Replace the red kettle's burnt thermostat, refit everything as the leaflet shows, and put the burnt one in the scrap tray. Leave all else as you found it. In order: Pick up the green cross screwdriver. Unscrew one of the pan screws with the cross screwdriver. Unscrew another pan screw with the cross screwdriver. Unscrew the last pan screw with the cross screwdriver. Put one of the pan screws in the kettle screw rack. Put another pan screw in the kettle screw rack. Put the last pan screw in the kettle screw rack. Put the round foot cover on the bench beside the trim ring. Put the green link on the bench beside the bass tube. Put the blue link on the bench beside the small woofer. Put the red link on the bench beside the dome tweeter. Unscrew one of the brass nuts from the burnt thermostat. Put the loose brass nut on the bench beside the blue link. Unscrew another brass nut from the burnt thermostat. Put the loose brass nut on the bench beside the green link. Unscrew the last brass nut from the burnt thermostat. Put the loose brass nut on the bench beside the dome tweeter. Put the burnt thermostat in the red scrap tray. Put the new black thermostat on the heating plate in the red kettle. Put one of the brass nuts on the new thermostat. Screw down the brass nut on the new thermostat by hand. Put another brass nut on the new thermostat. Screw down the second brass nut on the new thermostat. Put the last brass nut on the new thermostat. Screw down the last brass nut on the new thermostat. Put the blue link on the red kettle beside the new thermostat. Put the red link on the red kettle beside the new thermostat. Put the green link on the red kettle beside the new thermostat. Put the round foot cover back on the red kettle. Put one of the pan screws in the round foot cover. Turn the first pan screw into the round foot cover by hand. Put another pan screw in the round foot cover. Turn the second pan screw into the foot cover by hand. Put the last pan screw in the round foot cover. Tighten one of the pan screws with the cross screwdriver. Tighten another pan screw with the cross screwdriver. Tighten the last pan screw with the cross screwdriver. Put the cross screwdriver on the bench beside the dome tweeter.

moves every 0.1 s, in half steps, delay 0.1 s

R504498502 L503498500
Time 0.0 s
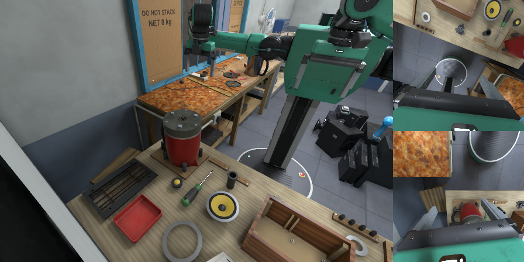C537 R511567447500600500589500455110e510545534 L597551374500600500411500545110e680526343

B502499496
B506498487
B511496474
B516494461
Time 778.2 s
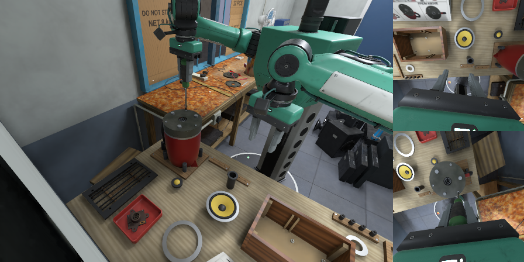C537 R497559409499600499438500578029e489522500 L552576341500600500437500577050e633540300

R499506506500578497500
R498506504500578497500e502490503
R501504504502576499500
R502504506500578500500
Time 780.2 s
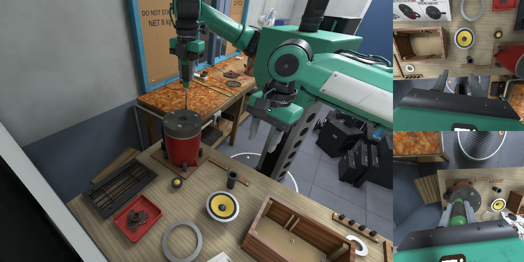C537 R498559410499600500594501467029e494508503 L552576341500600500437500577050e633540300

hold
hold
hold
R502498503500510500500
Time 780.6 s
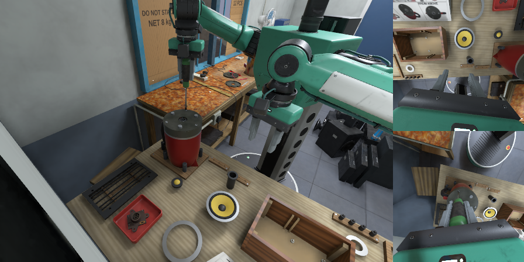C537 R498559410499600500597501477029e493509503 L552576341500600500437500577050e633540300

R502496503500516500500
R502480503500512500500
R504466502
R504466502
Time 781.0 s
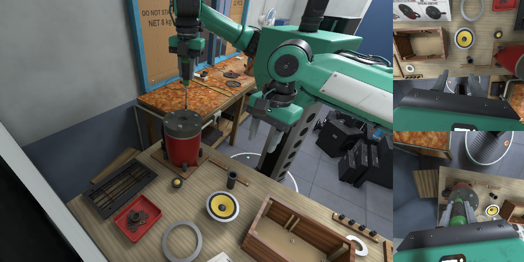C537 R499555410499600500595500469029e494507503 L552576341500600500437500577050e633540300

R502474506499500498500 L498498504498504501500
R505484516494506492500 L478496510492522512500
R511496530490514488500 L453492522484542525500
R511504552488516484500e492518570 L443486551482552532500
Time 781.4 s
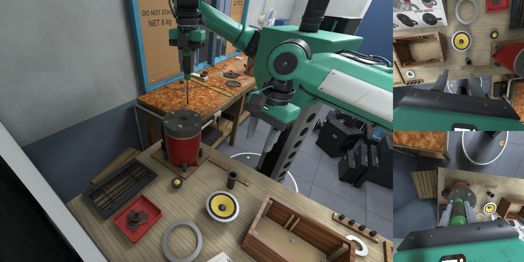C537 R500552413504600496593495464029e494508508 L547575343490599495450500587050e631540301

R509504572486516483500 L442482577485554532500
R505502580486516483500 L439478600489554534500
R502502580489514483500 L437476614493552536500e437500514
R504500579491514482500 L443474630496552537500e433494518
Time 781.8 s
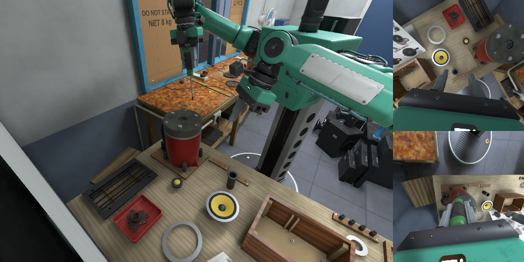C537 R501553429516598485587479455029e493513529 L533571363463593496489500599050e619540303

R506500575489514480500 L450470645502554537500
R509504569489514480500 L461464654506554536500
R514508556491514482500e517528573 L470456652507552535500
R523520523492514481500 L478452648512554534500
